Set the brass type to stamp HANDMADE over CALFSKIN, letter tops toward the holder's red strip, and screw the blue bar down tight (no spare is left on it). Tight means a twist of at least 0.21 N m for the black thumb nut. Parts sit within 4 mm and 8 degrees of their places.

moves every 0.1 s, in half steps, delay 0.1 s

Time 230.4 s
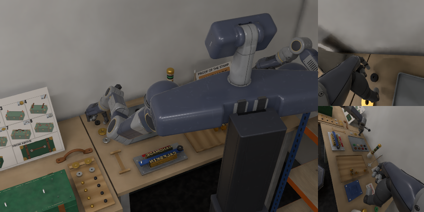C542 R607761584500600500409500541020t517522606i517571607m506544575r490540566l478539560e674737517 L422834594500600500595500469037t515490616i515420613m506456574r490459566l479460560e464765510

L501524498t500497497i500500499
L501516498t500494498i500503499m500500498r500500498l500500498
L499508497t500497499i500501500m499500500r500500501l500501500
Lt500497498i500503498r500501500
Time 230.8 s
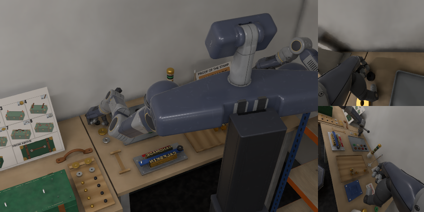C542 R607761584500600500409500541020t517522606i517571607m506544575r490540566l478539560e674737517 L422839594500600500595500469027t516483608i516425608m506456573r490459565l479460559e465765512

Lt501494498i501506498m500500498r500500498l500500498
Lt501492498i501509498m501500497l501500497
Li501507499r500500497
Lm500500497r500500497l501499497
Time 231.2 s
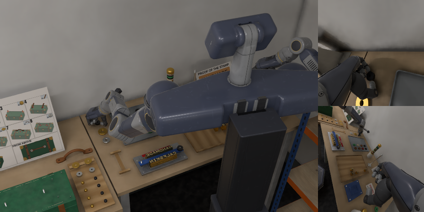C542 R607762584500600500409500541020t517522606i517571607m506544575r490540566l478539560e674737517 L422839594500600500595500469016t517475605i517433606m506456571r490460563l479461557e465765512

Lt500496500i500503500m500500497
Lm500500497r500500497l501499498
Lt501496499i501505499m500500497r500499497l500500498
Lt501495499i501506499m500500497l500500498
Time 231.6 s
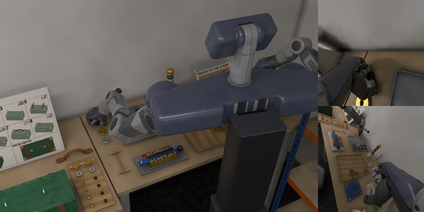C542 R607761584500600500409500541020t517522606i517571607m506544575r490540566l478539560e674737517 L422839594500600500595500469012t517473606i518434606m507456568r490460560l479460554e465765512

Lt501494499m500500497r500499497l500500498
Lt500496499i500504499m500500497l500499498
Lr500499498
Lm500499498
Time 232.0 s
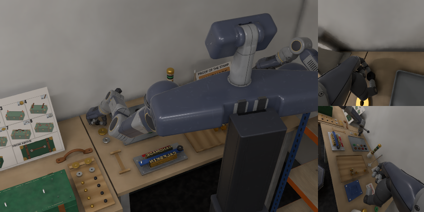C542 R607761584500600500409500541020t517522606i517571607m506544575r490540566l478539560e674737517 L422839594500600500595500469012t517472606i517434607m507456564r490459557l479459552e465765512

Lr500499499l500499499
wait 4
L499494497
L499478497
L501454498
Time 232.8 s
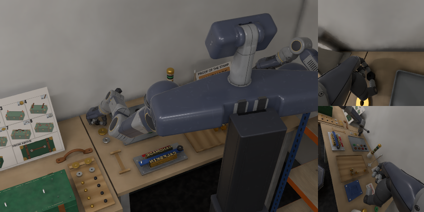C542 R607762584500600500409500541020t517522606i517571607m506544575r490540566l478539560e674737517 L422839594500600500595500469013t517472606i517434607m506455563r490458556l478458551e465765512

L501428498
L504412495500508500500
L512404483500534500500
L524406468500558500500e476520425
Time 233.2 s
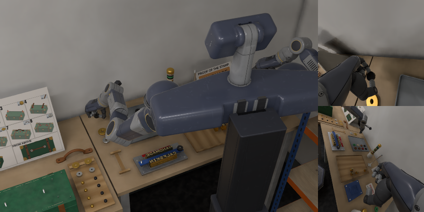C542 R607761584500600500409500541020t517522606i517571607m506544575r490540566l478539560e674737517 L423825594500600500594500467013t517472606i517434607m506455563r490458556l478458551e463766507

L539422450500576500500e482524408
L554440439499586497500e493524406
L557458436499590497500e500518413
L557470437500592500500
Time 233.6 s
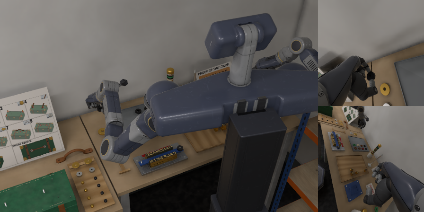C542 R607761584500600500409500541020t517522606i517571607m506544575r490540566l478539560e674737517 L431808585500600500565500424012t517472606i517434607m506455563r490458556l478458551e460771488

L556480439500592500500
L553484441499592497500
L551488442499592497500
L551492442499592497500
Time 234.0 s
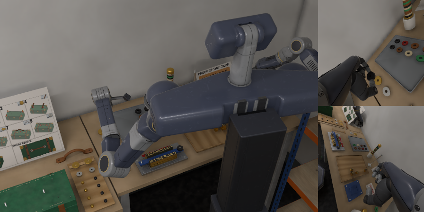C542 R607761584500600500409500541020t517522606i517571607m506544575r490540566l478539560e674737517 L443802572499600500502500400012t517472606i517434607m506455563r490458556l478458551e460773474

L551496442499592497500e471478485
L550498444499592497500e468474495
L548500443499592497500e473476505
L550504444499592497500e474478512
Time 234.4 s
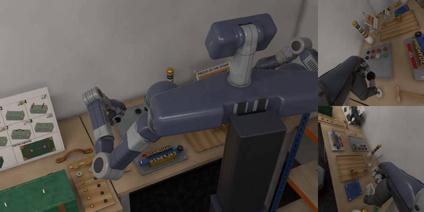C542 R607761584500600500409500541020t517522606i517571607m506544575r490540566l478539560e674738517 L454801560499600500439500421012t517472606i517434607m507455563r490458556l478458551e455769470

L551506442499592497500e477480515
L551508440499592497500e481482519
L551514440498592499500e482482519
L554518439498590499500e468466518
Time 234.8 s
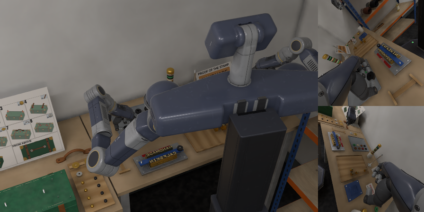C542 R607761584500600500409500541020t517522606i517571607m506544575r490540566l478539560e674737517 L465802547500600501402500478012t517472606i517434607m506455563r490458556l478458551e451765472

L557526437498590499500e455450518
L555536435498590499500e457446525
L552550438498584499500e476468532
L544562448498574499500e497494533
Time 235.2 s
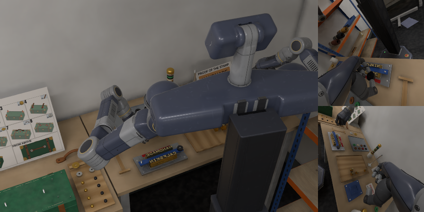C542 R607761584500600500409500541020t517522606i517571607m506544575r490540566l478539560e674737517 L477808534500600501411500545013t517472606i517434607m506455563r490458556l478458551e443756475

L529566466498558499500e507506532
L513562481498540499500e509508529
L503552491500520500500t499497499i501505498r499499500
L501538496
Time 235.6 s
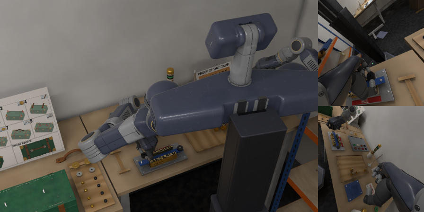C542 R607761584500600500409500541020t517522606i517571607m506544575r490540566l478539560e674737517 L484821527500600500439500579013t517472606i517434607m506455563r490458556l478458551e444756481

L501518498
L499504497
hold
hold
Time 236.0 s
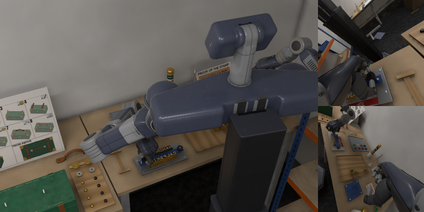C542 R607761584500600500409500541020t517522606i517571607m506544575r490540566l478539560e674737517 L484827526500600500441500580012t516472606i518434607m506455563r490457556l478458551e445758482

hold
L498500499
L494500500
L489502500
L487502500
L489502500
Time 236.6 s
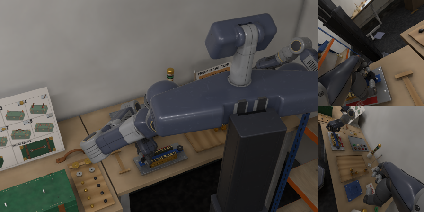C542 R607761584500600500409500541020t517522606i517571607m506544575r490540566l478539560e674737517 L483827527500600500441500580012t516472606i518434607m506455563r490457556l478458551e445758482

L491502501
L494504500
L496506499
L499508497
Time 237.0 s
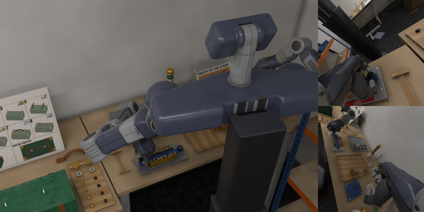C542 R607761584500600500409500541020t517522606i517571607m506544575r490540566l478539560e674737517 L481828527500600500440500580012t516472606i518434607m507455563r490457556l478458551e445757482

L501508498
L501508498
L501508498
L501506498
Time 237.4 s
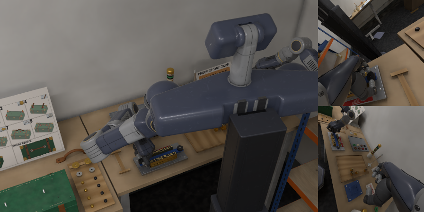C542 R607761584500600500409500541020t517522606i517571607m506544575r490540566l478539560e674737517 L481830527500600500440500580012t516472606i518434607m506455563r490457556l478458551e445758482

hold
L501498498
hold
L501500498
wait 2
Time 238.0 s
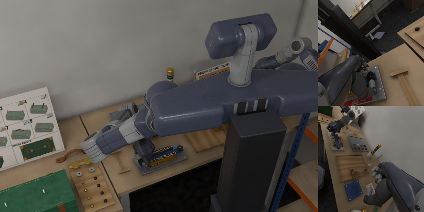C542 R607761584500600500409500541020t517522606i517571607m506544575r490540566l478539560e674737517 L481830527500600500440500580013t516472606i518434607m506455563r490457556l478458551e445758482

hold
Lt500498499i500503499
Lt500499500i500501500
Lt500501500i500499500
Lt500503500i500497500
Lt500505501i500496500
Lt499504501
Lt500503500i500497500m500501502r500501502l500501501
Li499498500m500501506r500503503l500502504
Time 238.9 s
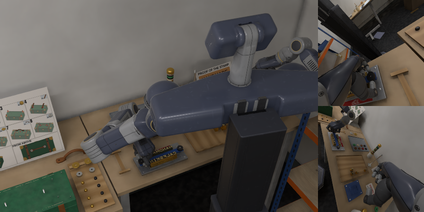C542 R607761584500600500409500541020t517522606i517571607m506544575r490540566l478539560e674737517 L481830527500600500441500580019t516477607i517430607m506455563r490457556l478458551e445758482

L504500501m500501508r500502506l501502506
L512504509m500501507r500501504l500500504
L514508516499500502500m500500505l501500502
L499504521m500500504r500500502l500500502
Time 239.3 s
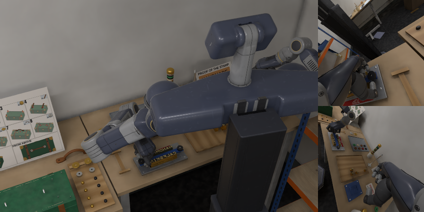C542 R607761584500600500409500541020t517522606i517571607m506544575r490540566l478539560e674737517 L482830528500600500441500580020t516478607i517429607m507457570r490459561l478460556e446759483

L488500517
L485498499r500500502
L486500484r500500502l501500502
L483500481r500500502
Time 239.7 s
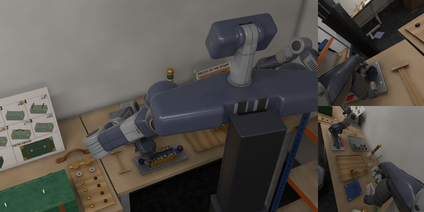C542 R607762584500600500409500541020t517522606i517571607m506544575r490540566l478539560e674737517 L481831531500600499440500580021t516478607i517427607m506457574r490459563l478460557e446759486

L480500484i500502500r500500502
L476500491i500503500l500501501
L483500488
L506500470i501505500
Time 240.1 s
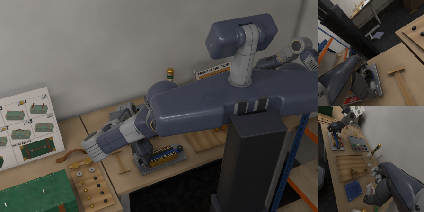C542 R607761584500600500409500541020t517522606i517571607m506544575r490540566l478539560e674737517 L478831528500600500440500580022t516478607i516425608m506457574r490460565l479461559e445758483

L524500464i501504499
L523500485i500501500
L515500505i500499500
L517500512t500498499
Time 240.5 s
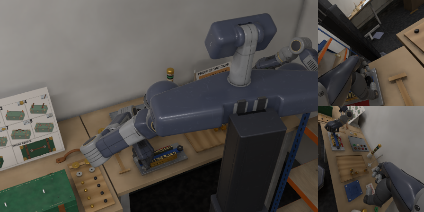C542 R607761584500600500409500541020t517522606i517571607m506544575r490540566l478539560e674737517 L480831524499600500440499580022t517480607i517430608m506457574r490460566l478461560e446759479

L522498510t498498499
L526498505t498497499i500499500
L518498509t497497499
L495498526
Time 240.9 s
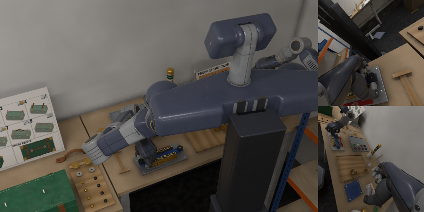C542 R607762584500600500409500541020t517522606i517571607m506544575r490540566l478539560e674737517 L483831526499600500440500580022t518479607i517429608m506457574r490460566l478461560e447760482

L476500532
L479500512t501500500e493488512
L484500490t501501500
L483502483
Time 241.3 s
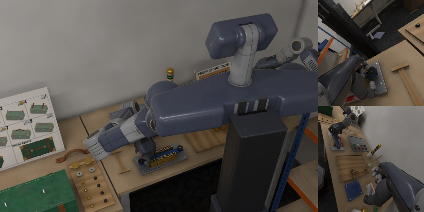C542 R607761584500600500409500541020t517522606i517571607m506544575r490540566l478539560e674737517 L481831531500600499440500580020t516477606i517427608m506457574r490460566l478461560e447759486

L480500484i500502499
L476500491i500503499
L483500488
L506500470i501505498
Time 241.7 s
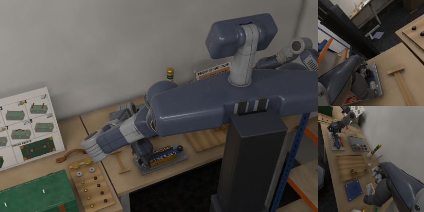C542 R607761583500600500409500541020t517522606i517571607m506544575r490540566l478539560e674737517 L478831528500600500441500580022t517478606i516425608m506457574r490460566l478461560e445758483

L526500465i501504499
L523500485i500501500
L515498505i500499501
L517500512
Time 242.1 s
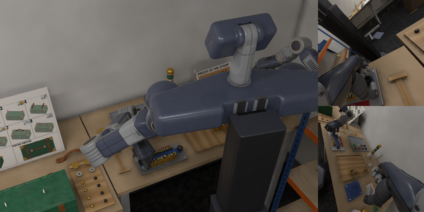C542 R607761584500600500409500541020t517522606i517571607m506544575r490540566l478539560e674737517 L480831524499600500440499580021t518479606i517430607m506457574r490460566l478461560e446759479

L522500510t497498500
L526498505
L519498507
L496500524t498497499
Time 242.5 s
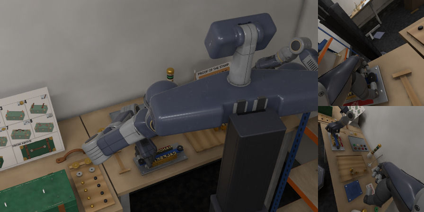C542 R607762584500600500409500541020t517522606i517571607m506544575r490540566l478539560e674737517 L483831527499600500440500580021t518479607i517429608m506457574r490460566l478461560e447760482

L476500532t499498499
L478498513t500500499
L484500490t501501500
L483502483i500501500
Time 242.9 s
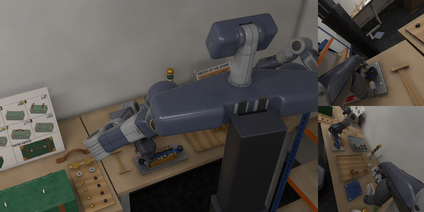C542 R607761584500600500409500541020t517522606i517571607m506544575r490540566l478539560e674737517 L481831531500600499440500580020t516477606i517427608m506457574r490460566l478461560e447759486

L479500486
L476500491i500502499
L483500488i500503499
L505500470i501505499e495498477
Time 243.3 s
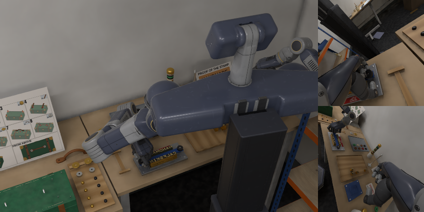C542 R607761584500600500409500541020t517522606i517571607m506544575r490540566l478539560e674737517 L478831528500600500440500580022t517478606i516425608m506457574r490460566l478461560e446759483

L524500464
L523498485i500501500
L515498505i500499500
L517500512
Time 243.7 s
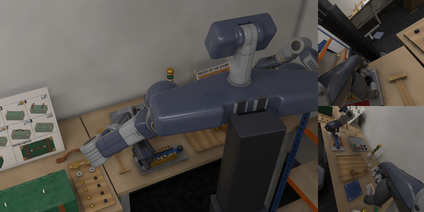C542 R607761584500600500409500541020t517522606i517571607m506544575r490540566l478539560e674737517 L480831524499600500440499580022t518480607i517430607m506457574r490460566l478461560e446759479

L522500510t498498499
L526498505t497498499
L518498509t497497499
L496500524t497497499
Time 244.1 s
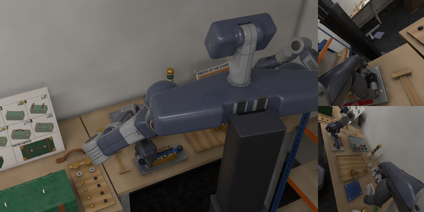C542 R607762584500600500409500541020t517522606i517571607m506544575r490540566l478539560e674737517 L483831526499600500440500580022t518479607i517429608m506457574r490460566l478461560e447760482

L476500532
L478498513t501500500
L486500491t501501500
L483500483
